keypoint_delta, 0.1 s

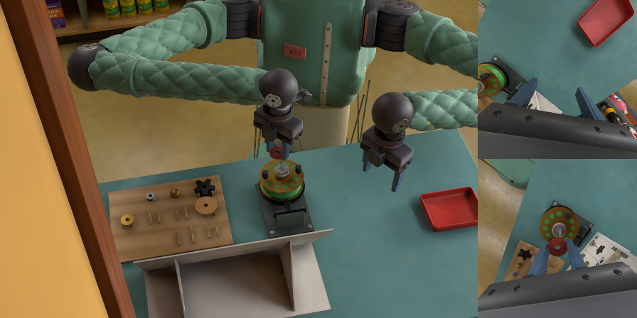R 46 1325 1188, 0 100 0, 79 0 -61, 35. L 283 1311 1088, 0 100 0, 68 0 -73, 75. Camera 1514, -3 75 66, 100 4 0

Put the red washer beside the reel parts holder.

R463499492502500494499500507 L500500500500501501499501500
